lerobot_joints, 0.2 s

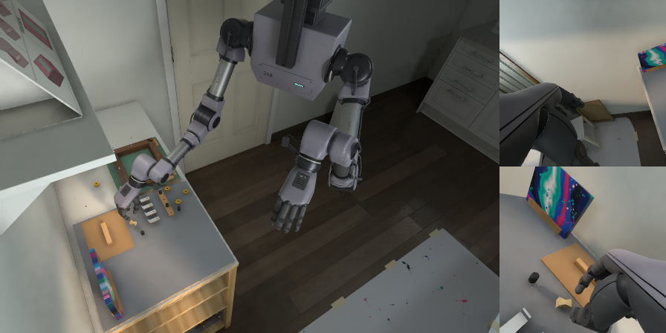R joints 19 8 61 -3 -41 15, 594 -367 64, 6 -1 -100, 97 -24 6, 9, tips 15 29 124, 22 64 126, 5 43 74, -11 40 66, -27 38 59. L joints 35 16 118 -162 115 -172, 520 209 436, 0 0 -100, -100 0 0, 96, tips 15 12 123, 26 -105 124, 5 -106 125, -16 -106 122, -40 -102 103. Torso joints 709. Base. Camera 1032 306 1142, -63 -26 -73, -46 88 8
{"right_j1.pos": 19.3, "right_j2.pos": 7.7, "right_j3.pos": 61.4, "right_j4.pos": -2.5, "right_j5.pos": -41.3, "right_j6.pos": 15.4, "right_grip.pos": 10, "right_thumb_x.pos": 14.9, "right_thumb_y.pos": 29.1, "right_thumb_z.pos": 124.3, "right_index_x.pos": 21.9, "right_index_y.pos": 63.7, "right_index_z.pos": 125.6, "right_middle_x.pos": 5.0, "right_middle_y.pos": 43.3, "right_middle_z.pos": 73.7, "right_ring_x.pos": -11.3, "right_ring_y.pos": 40.5, "right_ring_z.pos": 65.7, "right_little_x.pos": -27.0, "right_little_y.pos": 37.5, "right_little_z.pos": 59.2, "left_j1.pos": 35.0, "left_j2.pos": 16.2, "left_j3.pos": 118.3, "left_j4.pos": -162.1, "left_j5.pos": 115.1, "left_j6.pos": -171.6, "left_grip.pos": 100, "left_thumb_x.pos": 15.0, "left_thumb_y.pos": 12.0, "left_thumb_z.pos": 123.1, "left_index_x.pos": 25.9, "left_index_y.pos": -105.4, "left_index_z.pos": 124.4, "left_middle_x.pos": 5.0, "left_middle_y.pos": -106.2, "left_middle_z.pos": 125.3, "left_ring_x.pos": -16.1, "left_ring_y.pos": -106.3, "left_ring_z.pos": 121.7, "left_little_x.pos": -39.7, "left_little_y.pos": -102.0, "left_little_z.pos": 103.2, "t1.pos": 709.4, "forward.pos": 0.0, "left.pos": 0.0, "turn_left.pos": 0.0}

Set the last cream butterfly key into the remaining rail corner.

{"right_j1.pos": 20.8, "right_j2.pos": 7.2, "right_j3.pos": 57.4, "right_j4.pos": -3.3, "right_j5.pos": -38.8, "right_j6.pos": 15.8, "right_grip.pos": 9, "right_thumb_x.pos": 14.9, "right_thumb_y.pos": 29.1, "right_thumb_z.pos": 124.3, "right_index_x.pos": 21.8, "right_index_y.pos": 63.8, "right_index_z.pos": 125.6, "right_middle_x.pos": 5.0, "right_middle_y.pos": 44.0, "right_middle_z.pos": 73.0, "right_ring_x.pos": -11.4, "right_ring_y.pos": 40.5, "right_ring_z.pos": 65.8, "right_little_x.pos": -27.5, "right_little_y.pos": 38.2, "right_little_z.pos": 58.7, "left_j1.pos": 35.0, "left_j2.pos": 16.2, "left_j3.pos": 118.4, "left_j4.pos": -162.0, "left_j5.pos": 115.1, "left_j6.pos": -171.6, "left_grip.pos": 100, "left_thumb_x.pos": 15.0, "left_thumb_y.pos": 12.0, "left_thumb_z.pos": 123.1, "left_index_x.pos": 25.9, "left_index_y.pos": -105.4, "left_index_z.pos": 124.4, "left_middle_x.pos": 5.0, "left_middle_y.pos": -106.2, "left_middle_z.pos": 125.3, "left_ring_x.pos": -16.1, "left_ring_y.pos": -106.3, "left_ring_z.pos": 121.7, "left_little_x.pos": -39.7, "left_little_y.pos": -102.0, "left_little_z.pos": 103.2, "t1.pos": 709.4, "forward.pos": -0.1, "left.pos": -0.1, "turn_left.pos": 0.0}
